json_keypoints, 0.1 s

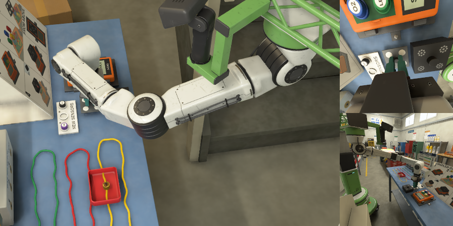R 803 285 31, 0 0 -100, -54 -84 0, 12. Base. Camera -173 918 1417, 44 -45 -78, -68 -73 4
{"arm": {"points": [803.3, 285.3, 151.4, 811.9, 298.8, 31.4, 794.6, 271.8, 31.4]}, "base": [0.0, 0.0, 0.000]}

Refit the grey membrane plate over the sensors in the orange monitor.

{"arm": {"points": [803.3, 285.4, 168.1, 808.9, 294.0, 48.1, 797.9, 276.8, 48.1]}}
